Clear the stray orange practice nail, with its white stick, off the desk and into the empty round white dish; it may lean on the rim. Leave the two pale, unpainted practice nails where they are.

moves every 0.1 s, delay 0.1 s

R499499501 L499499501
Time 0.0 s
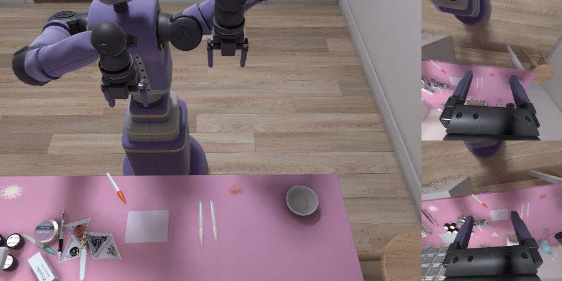C556 R453645376500600500600500501068e404623385 L511640403500600500600500501068e535613450

R493499503
R484498505e485495502
R473496508e471489506
R462495511e460486511
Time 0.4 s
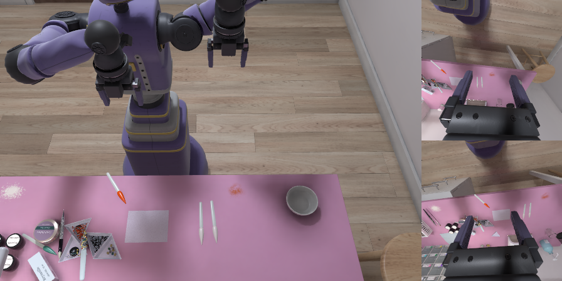C556 R447644377500600500600500501068e396620386 L511640403500600500600500501068e534613450

R454494513e453485518 L499500502
R449492513e452486524
R450491512e456488528
R454492512e462490530
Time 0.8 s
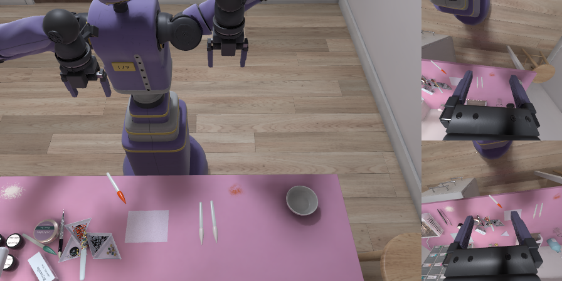C556 R428642382500600500600500501068e380615393 L511640403500600500600500501068e535613450

R464494511e472496524
R474496508e483499516
R485498504e491499510
R494498502
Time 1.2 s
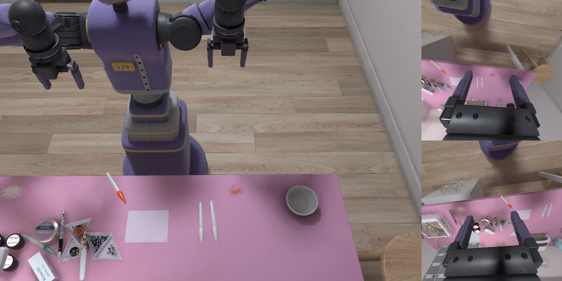C556 R414640385500600500600500501068e365613405 L511640403500600500600500501068e535613450

hold
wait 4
R499500502
hold
R499499502
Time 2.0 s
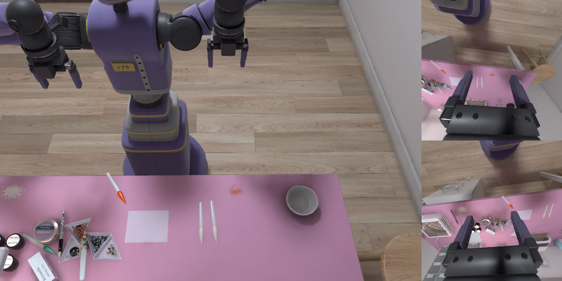C556 R414640386500600500600500501068e365612406 L511640403500600500600500501068e535613450

hold
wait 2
L499501501500499501500
L499504501501496504500
L499508501502492507500
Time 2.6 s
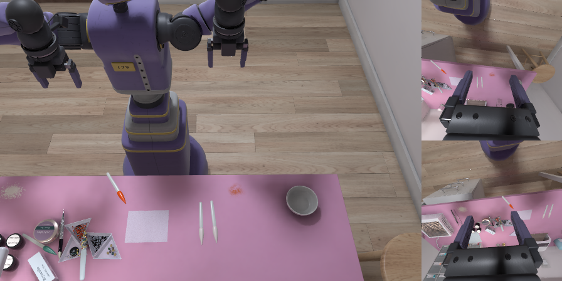C556 R413640386500600500600500501068e365612406 L511641403498600501600502502068e535614450

L499513500503488510500e509516494
L496518499506485513500e512523491
R499500501 L492521499509483515500e512527488
L488524498512482517500e512533486
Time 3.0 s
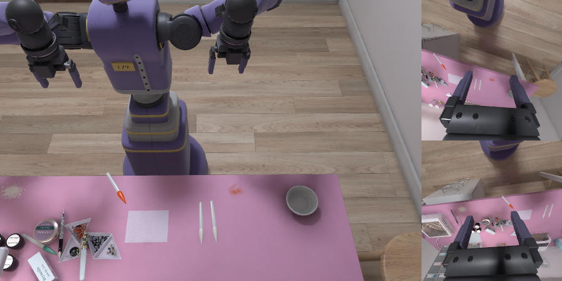C556 R413640386500600500600500501068e365612406 L510648403480598506596518523068e540624447

L482526496515483517500e510536480
L476527494518484516500e508539474
L471527492520486514500e503541468
L468526487520489510500e497541460
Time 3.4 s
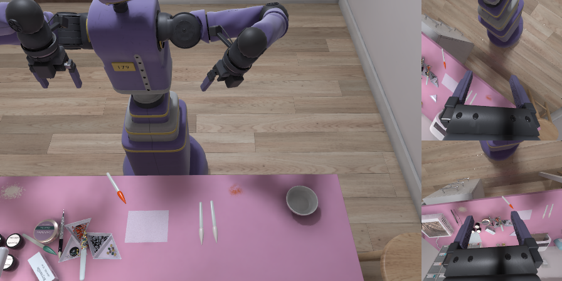C556 R413640386500600500600500501068e365612406 L501660399453586521579531553068e543641437

L465525480517492507500e490540455
L462525471512495504500e483534452
L459527466508496500500e476528451
L456527464504498496500e469522450
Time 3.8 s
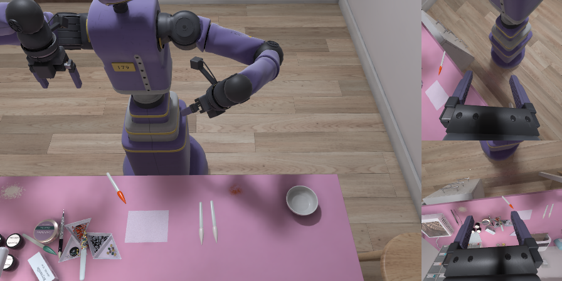C556 R413640386500600500600500501068e365612406 L485672388442574535570523568068e536656416

L453527464500499493500e463516451
L450527467498500490500e458509455
L450525473496501487500e455503460
L452523477493502485500e453498465
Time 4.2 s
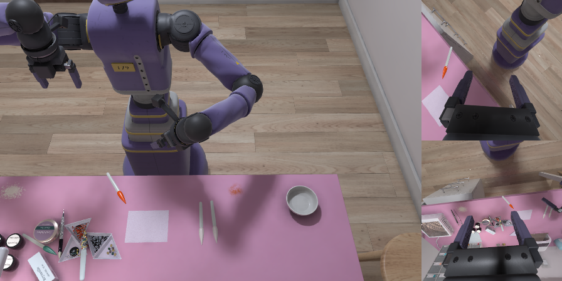C556 R413640386500600500600500501068e365612406 L464684373452580537572511568068e518660396

L455520481490502484500e453494471
L459517484488502484500e454491477
L464514486486503485500e457489483
L469510487485503486500e459488487
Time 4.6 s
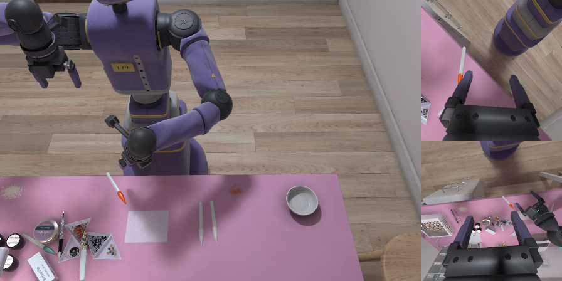C556 R413640386500600500600500501068e365612406 L444694365476593527577501564068e498657385

L475506488486503488500e464489492
L480504490487503490500e469490495
L485502492488502492500
L489500493490501494500
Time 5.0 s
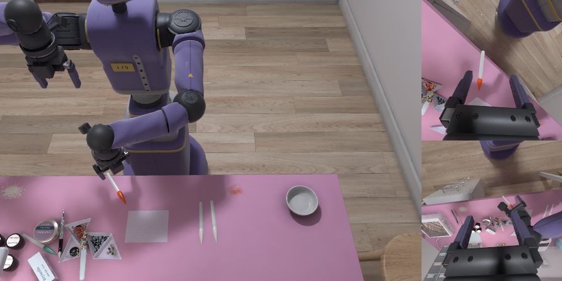C556 R413640386500600500600500501068e365612406 L433697359495600509580499561068e484652383

L493499496493501496500
hold
L500499500
hold
